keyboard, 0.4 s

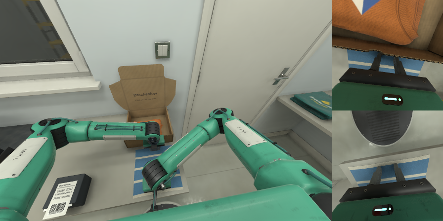R -37 629 128, 1 100 0, -99 1 -16, 36. L -67 629 332, -2 99 12, 99 0 15, 36. Base. Camera 647, 0 69 73, 100 0 0

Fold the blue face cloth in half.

R> f2 L> f2 w1
